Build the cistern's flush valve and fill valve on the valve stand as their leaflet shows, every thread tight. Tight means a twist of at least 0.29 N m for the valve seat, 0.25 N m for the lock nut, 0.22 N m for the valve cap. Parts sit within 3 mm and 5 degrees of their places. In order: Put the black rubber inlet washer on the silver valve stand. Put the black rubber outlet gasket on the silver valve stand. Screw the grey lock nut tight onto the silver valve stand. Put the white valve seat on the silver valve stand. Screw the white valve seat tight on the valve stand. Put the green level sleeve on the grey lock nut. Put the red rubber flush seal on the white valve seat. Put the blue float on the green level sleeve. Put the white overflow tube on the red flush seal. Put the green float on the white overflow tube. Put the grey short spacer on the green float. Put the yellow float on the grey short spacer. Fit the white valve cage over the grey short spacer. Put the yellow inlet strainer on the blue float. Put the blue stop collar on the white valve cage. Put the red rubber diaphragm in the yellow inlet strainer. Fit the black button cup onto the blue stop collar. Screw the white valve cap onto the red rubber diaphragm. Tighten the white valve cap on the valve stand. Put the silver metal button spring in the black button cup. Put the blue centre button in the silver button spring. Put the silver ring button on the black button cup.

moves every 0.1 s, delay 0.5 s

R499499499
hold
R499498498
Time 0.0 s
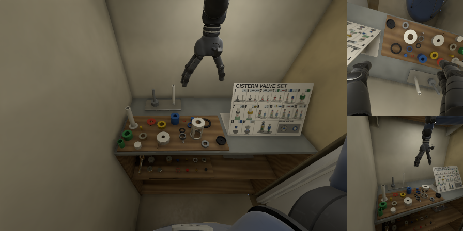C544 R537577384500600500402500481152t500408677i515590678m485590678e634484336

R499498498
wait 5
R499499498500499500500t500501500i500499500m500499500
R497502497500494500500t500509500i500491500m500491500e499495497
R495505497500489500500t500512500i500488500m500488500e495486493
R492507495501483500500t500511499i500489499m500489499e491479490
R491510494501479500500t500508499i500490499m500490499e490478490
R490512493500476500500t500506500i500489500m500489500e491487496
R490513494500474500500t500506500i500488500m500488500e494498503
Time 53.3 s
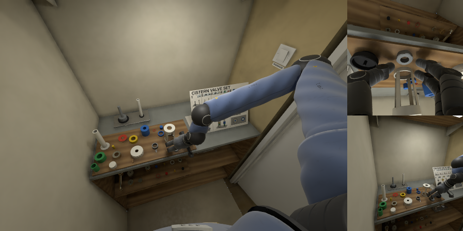C544 R505670357469587539411488456046t500464676i515533678m485533678e628559363

R499503499
R499504498e506503496
R499498498e506503495
R498498498t500499501e507503496
hold
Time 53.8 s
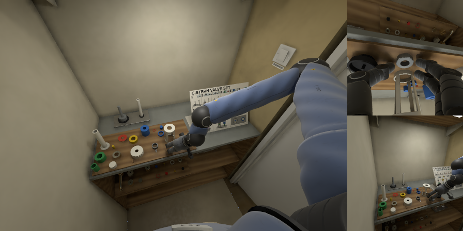C544 R506673357469587539411488456046t500464676i515533678m485533678e629561363

hold
hold
hold
R499499498t500505500i500496500m500496500
Rt500512500i500489500m500489500
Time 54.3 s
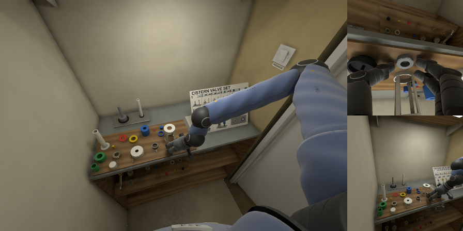C544 R506673357469587539411488456046t500465676i515533678m485533678e629562363

Rt500512500i500489500m500489500
Rt500501500i500500501m500499500
Rt500502498i500498498m500501499
Rt500506497i500494498m500499499
Rt500508497i500493498m500496499
Rt500509498i500491498m500495499
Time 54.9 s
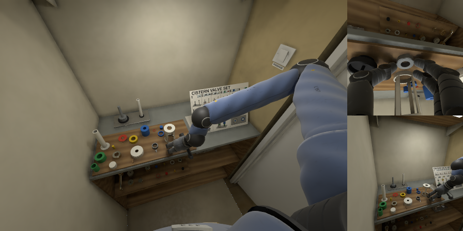C544 R505674357469587539411488456034t500471677i515528678m485527678e629562362

Ri500490498
Ri500489497m500497499
Rt500508498i500488497
R499498499m500498500
R499495499
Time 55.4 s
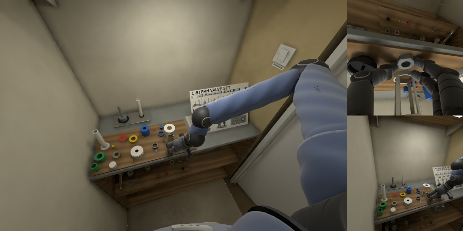C544 R505674357469587539411488456031t500473676i515529678m485523677e629562362

R499490499499500500500
R499481499497498499500
R499470500495496497500
R498459500492494496500
R497452500490493495500e502452496
R497448501489492495500e503450493
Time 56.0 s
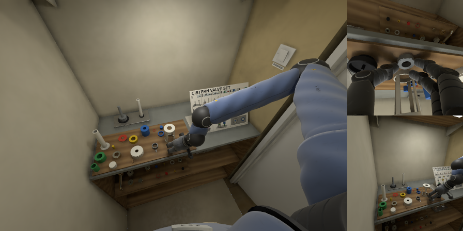C544 R505673357469587539411488456028t500474676i515530678m485519676e629561362

R495448504489491495500
R490452510492491496500
R484461517495491498500
R476472525499491501500
R470481532503491503500e491494504
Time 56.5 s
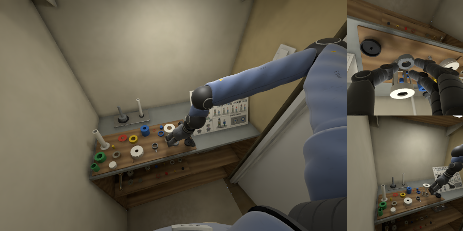C544 R505654357471592525415486449028t500474676i515530678m485519676e630545362

R467486536506492505500e489499505
R464488539508492506500e491504506
R463490539508491506500e491508507
R462490540508491506500e489509508
R462492540507491506500e486511509
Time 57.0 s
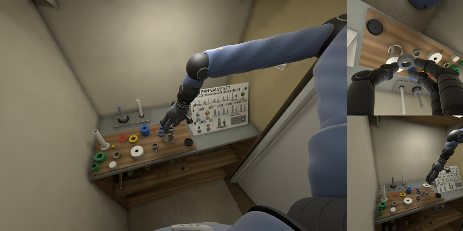C544 R497634365470595512424484437027t500474676i515530678m485519676e628529361

R462494540506492505500e484509510
R463496540505492504500
R463496541503491502500
R462498540502491501500
R461499540501491501500e462505514
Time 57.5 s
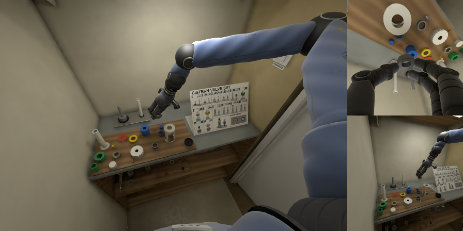C544 R478629387459590517437486424027t500474676i515530678m485519676e619529365

R462498540501492501500e463501512
R465498538501492501500
R470501533501493501500
R475503526501494500500
R483504517501496500500
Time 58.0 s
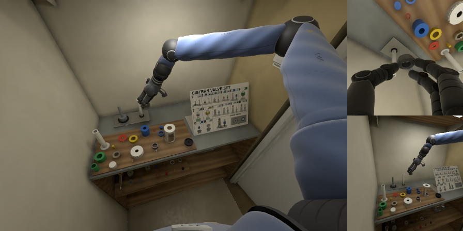C544 R458628409453587514451487414027t500474676i515530678m485519676e604532372

R490503509
R496501502
R499499499501500500500t500507498i500487496
hold
R499499499
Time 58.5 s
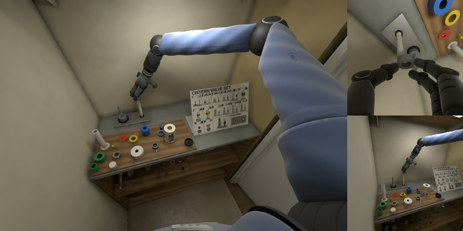C544 R443628426451587507463487408027t500474676i515530678m485519676e585533377

R499499500
R500500502499500500500
R500501503497500499500
R500502503
R499503500
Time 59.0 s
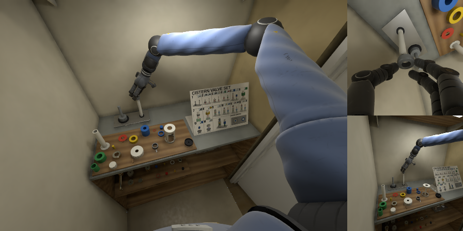C544 R441629428451587507464487407028t500474676i515529678m485519676e582533378

R500504499
R500504499
R499504499
R499504499
R499504498
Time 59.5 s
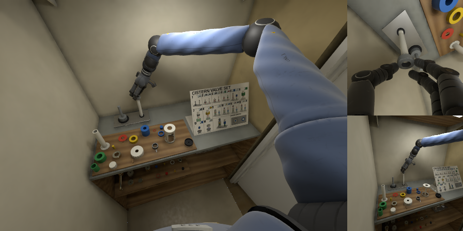C544 R442631429452588504464485408028t500474676i515529678m485519676e580534378

R499499499
R499498498
hold
hold
hold
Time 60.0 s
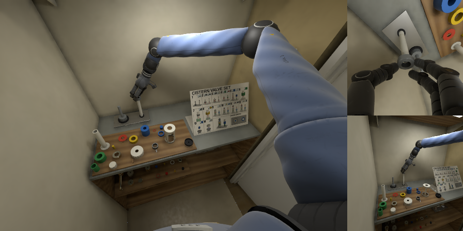C544 R442633430452587504464485408028t500474676i515529678m485519676e580536379

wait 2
R499498498501500499500
R499497497502500498500
R499498496
R499500497
R500502498
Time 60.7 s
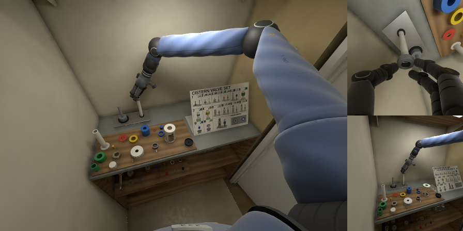C544 R442633429452588504464485408028t500474676i515529678m485519676e580536379

R500503499
R500503499
R499502499
R499501498
hold
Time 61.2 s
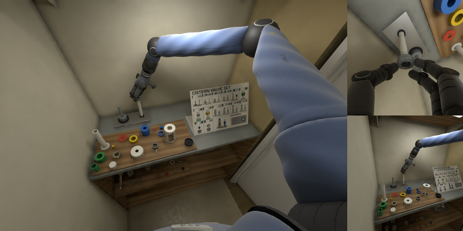C544 R442633429453588506464487408028t500474676i515529678m485519676e580535379

hold
hold
R500510499501500501500
R500522499
R501531499
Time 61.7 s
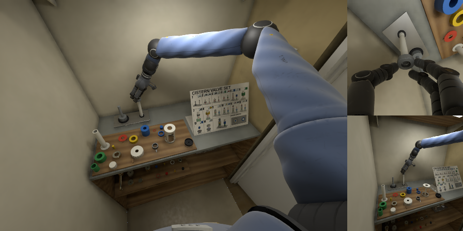C544 R442635429453588506464487408028t500474676i515529678m485519676e580536379

R500534499500500501500e500521502
R500537498
R500536498
R500536498
R500535499
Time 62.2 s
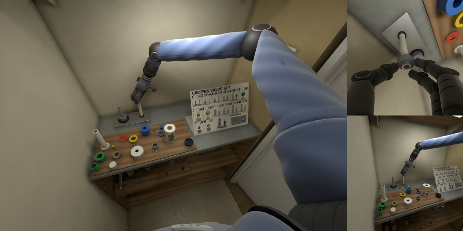C544 R442639429452588506464487408028t500474676i515529678m485519676e580539379

R500531498
R499523498
R500513498
hold
R500499498
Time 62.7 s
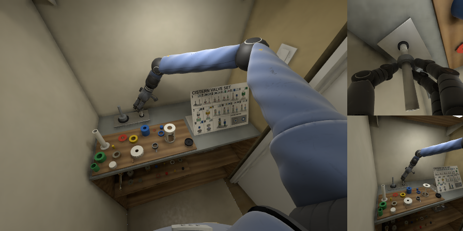C544 R442658429452587506464487408028t500474676i515529678m485519676e579550380

hold
hold
R500500499
R500502499e497501500
R500503499
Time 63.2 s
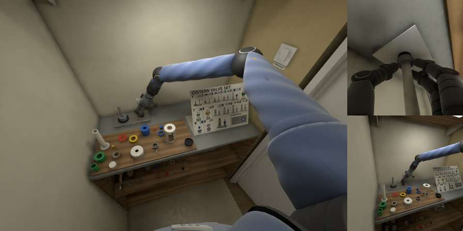C544 R442669428452587506464487408028t500473677i515528678m485519676e578557380

R500498499
hold
hold
hold
hold
hold
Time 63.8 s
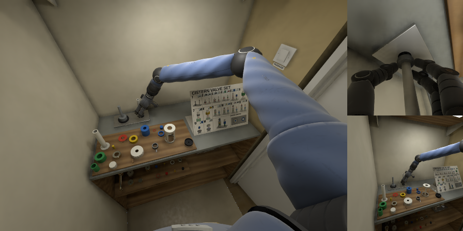C544 R441670429451587506464487408028t500473676i515528677m485519676e577557381

R501504497503501505500t500505499i500493499
R501509494506501509500t500501500i500499500
R494508488505501507500t500499500i500501500m500501500
R485504483t500498500i500503500m500503500
R490501485500500501500t500500499i500505500m500505500
R504500490t500502498i500507500m500510500
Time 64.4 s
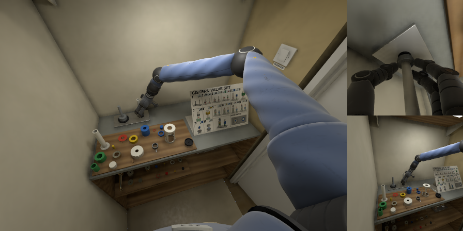C544 R442669429451587507464487408028t500473677i515528678m485519676e578557380

R516500490t500504498i500505500m500511501
R519499487t500506498i500501500m500509502
R516499485t500509498m500506501
R510498487t500509498i500499500m500503501
R508498501t500508498
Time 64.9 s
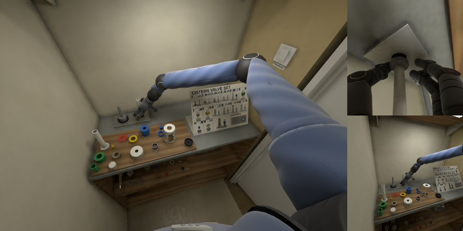C544 R440672425445582513464490407044t500460678i515532678m485523676e584563379

R506498517t500504499
R498499527t500499501
R488499527t500497501
R482499517t500497501
R483499508e481502504
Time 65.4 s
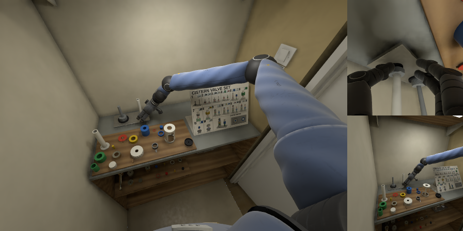C544 R447672420444582512464489407046t500466676i515534678m485534678e592563377

R484500505e481500504
R485499503i500494500
R485499486i500492500
R489499469i500492499
R501499474i500497499
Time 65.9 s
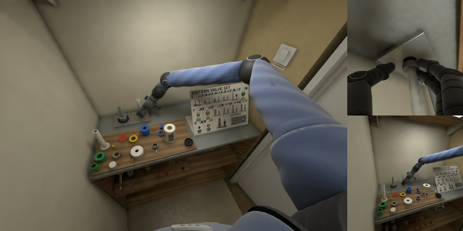C544 R444672431444582511465488407050t500465676i515539678m485536678e587564379

R513499489i500501500
R519501492t500507499
R519500489t500510499
R515500486t500511498i500501500
R510499487t500511498e512499497
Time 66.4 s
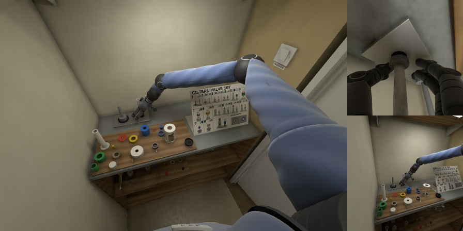C544 R438672425444582512464489407051t500460677i515533678m485534678e582564379

R509498500t500511498e505499499
R507497515t500509499e501499500
R499498526t500503500e489500503
R489499529t500497501
R483499519t500495501
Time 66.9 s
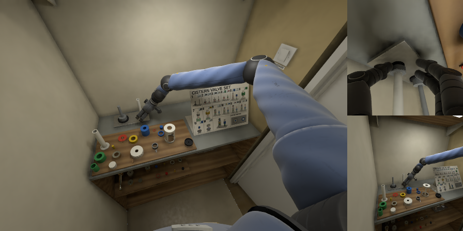C544 R446672421444582513464489407051t500460677i515534678m485534678e591564377

R483500507t500495501
R483500505t500497500
R484499503i500492499
R486499486i500490499
R490499469i500490499e500502500
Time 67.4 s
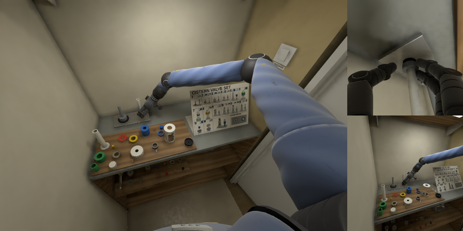C544 R445671431444582511464488407046t500468676i515537678m485536678e588563378

R502499473i500497500e510500498
R513498488i500501500
R519499492t500506499i500503500
R519499490t500509499
R515499487t500511498
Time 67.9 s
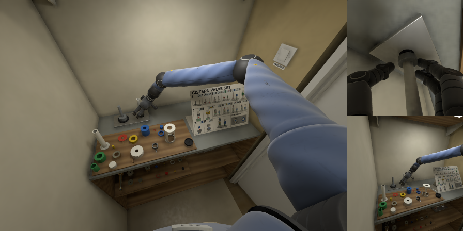C544 R438672428444582512464489407048t500464677i515534678m485534678e582564379

R510499487t500511498
R509499500t500510498
R507498515t500508499
R498498526t500503500e488498503
R488498528t500497501
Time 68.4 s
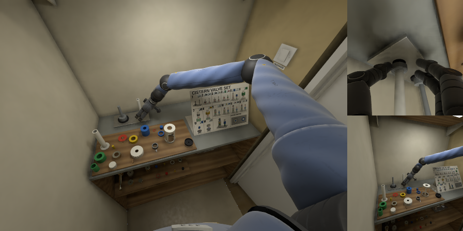C544 R445672423444582513464489407053t500459677i515534678m485534678e589563378

R483497518t500495501
R483498507
R483498504i500495500
R484499502i500492500
R486500486i500491499
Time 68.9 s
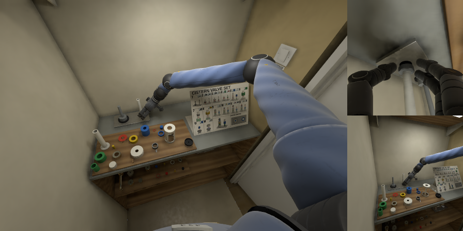C544 R447672429444582512464489407043t500469676i515535678m485534678e591563378

R490500471i500492499
R502499475i500498500
R514499489i500501500e513499498
R520501493i500502500
R519500489t500507498
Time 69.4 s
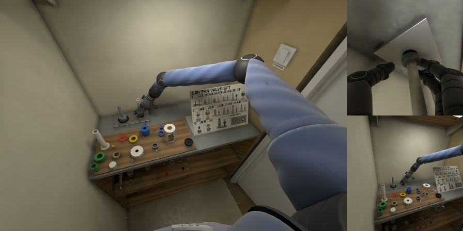C544 R439672432444582512464489407049t500465677i515537679m485534678e582564380

R515500486t500509498
R510499486t500509498
R508498500t500509498
R506498516t500508499
R498498527t500502500
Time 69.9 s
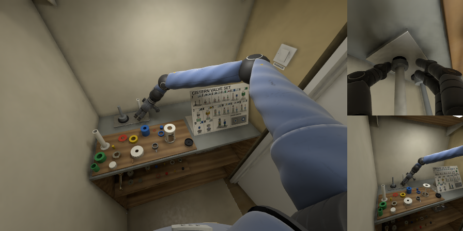C544 R443672424444582513464489407053t500458678i515534678m485534678e587563378

R489499529t500497501
R483499517t500496501e477499505
R484499505e482501504
R484498504t500498500m500501500e484503503
R485499502i500492499e486503502
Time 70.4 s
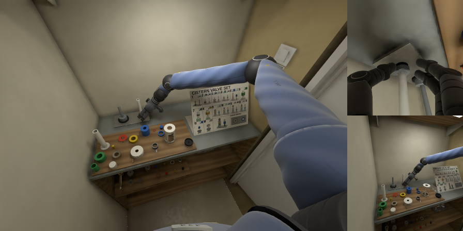C544 R448672426444582512464489407043t500469675i515534678m485534678e592563377

R487498486t500499500i500491499
R491499469i500491499
R502499473i500497500
R513498488i500501500
R519500492t500507499
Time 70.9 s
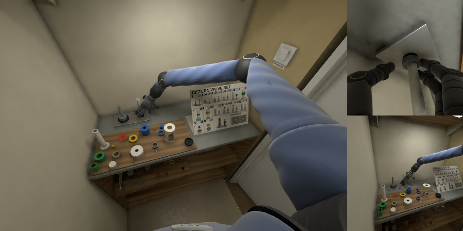C544 R441671432444582511464488407050t500464676i515541679m485534678e583563380

R519500489t500510499i500502500
R515500486t500511498
R510500487t500511498
R508499501t500511498e505499499
R506499517e500499500
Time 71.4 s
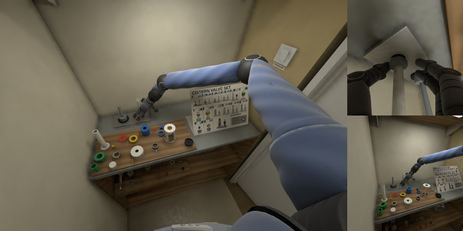C544 R441672424444582513464489407055t500456678i515533678m485535678e586564379

R498498527t500502500e488499503
R489498528t500496501
R483498518t500495501
R485500505
R489499502t500498500i500495500
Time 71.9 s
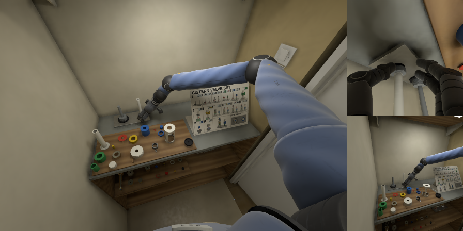C544 R448671423444582512464489407044t500468676i515534678m485535678e593563377

Ri500493500
Ri500491499
Ri500490499
Ri500489499
R494499503i500488499
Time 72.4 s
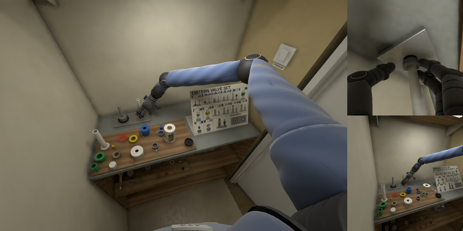C544 R443672432444582511464488407050t500465676i515540678m485535678e585563379

R488499502i500487498
R486499486i500486498
R490499470i500488498
R502498475i500498500e508500499
R513498489i500505501
R519499492i500507501
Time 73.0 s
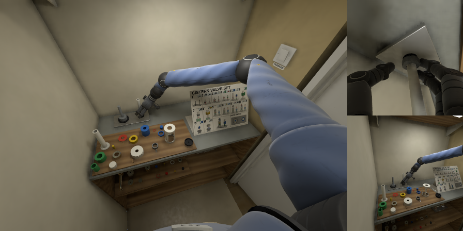C544 R441672432444582511464488407050t500464676i515540679m485535678e583564379

R519499489t500508499
R515499486t500510499i500503500
R511499487t500510498
R509499500t500510498
R507500515
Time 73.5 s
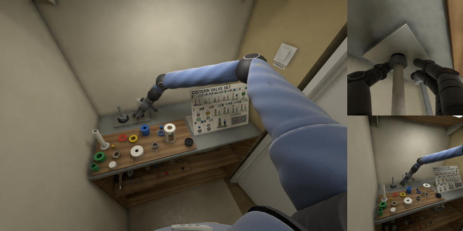C544 R440671425444582513464489407051t500458677i515529677m485535678e585563379

R498500527t500501500e488500503
R488499528t500497501e478500505
R483498518t500496501e477500505
R484498507e483502503
R483498505t500498500
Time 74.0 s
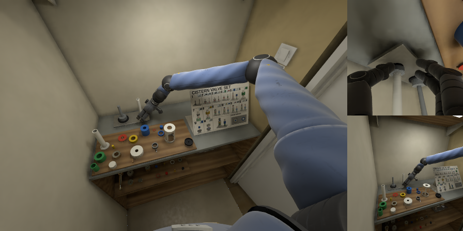C544 R448671421444582512464489407046t500466676i515534678m485535678e593563377

R484498502i500492499
R486499486i500491499
R490499470i500491499
R502499475i500497500
R514498489i500501500
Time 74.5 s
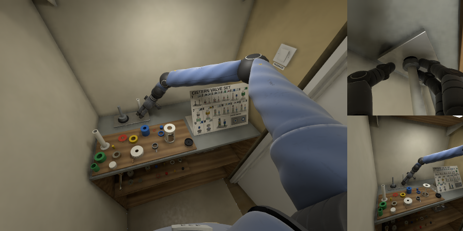C544 R443672432444582511464488407050t500465676i515541678m485535678e585563379

R520500492t500506499
R519500489t500508499i500502500e516499497
R515500487t500510499
R510499487t500510498
R509499501t500509498
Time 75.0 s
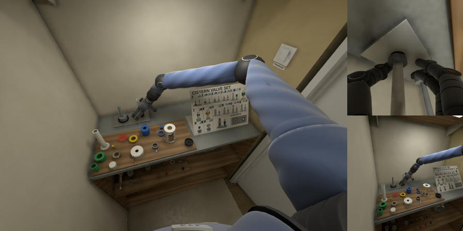C544 R438672425444582512464489407052t500459677i515532678m485535678e584564379

R507499516t500507498
R499498528t500501500
R488497529t500497501
R482497518t500496501
R483498506m500499500e481500504
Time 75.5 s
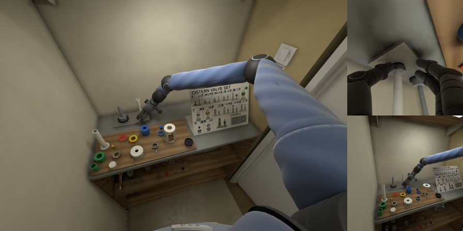C544 R447672421444582513463489408049t500463677i515534678m485535678e592563377

R483498504
R485498502t500499500i500491499
R486499486i500489499
R490499470i500490499
R501499474i500496500
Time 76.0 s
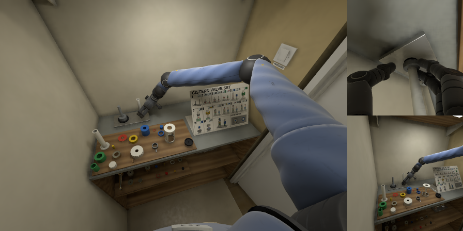C544 R445672431444582511465488407049t500466676i515540678m485536678e587564378

R513498488i500501500
R519500492i500503500e516499497
R520500490t500508499e519498496
R515500486t500510499
R510500486t500510499
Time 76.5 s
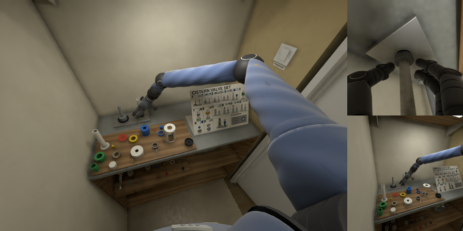C544 R438671427444582512464489407047t500464676i515532678m485535678e582564379

R509499500t500510499
R508500515
R499499527t500502499
R489499528t500497500
R482498518t500495500e478500504
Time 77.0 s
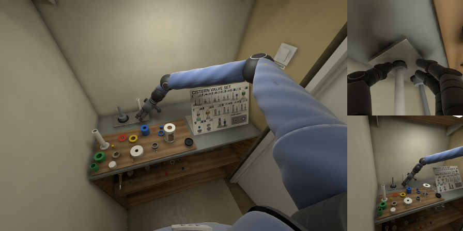C544 R446671422444582513464489407052t500460677i515534678m485535678e591562378

R482498507
R482497505
R483498504i500492500
R487498487i500491500
R492498470i500490499
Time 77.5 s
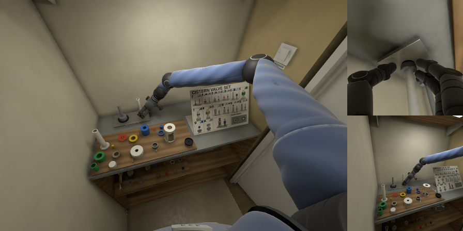C544 R446671430444582512464489407044t500468676i515534678m485535678e589563378

R503498473i500497499
R514498488i500501500e513499498
R519501493t500506499
R519501490t500509499
R514499487t500510499i500501500
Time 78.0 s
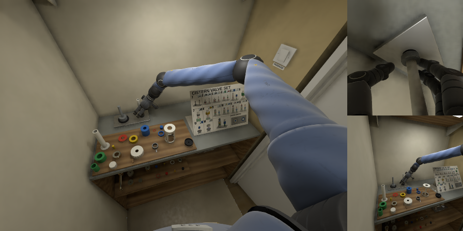C544 R439672431444582511464488407049t500464676i515536678m485535678e582564379

R510498487t500509499
R509499499t500509499
R508499515t500506499
R499499526t500500499
R488499528t500496500e479501505
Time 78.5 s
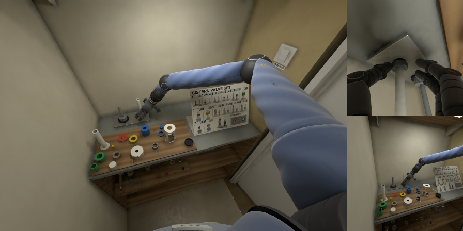C544 R445672423444582512464489407053t500459677i515534678m485535678e590563378

R482499518e475500506
R482498507t500497501
R482497505
R484498505i500492499
R496499494i500491499
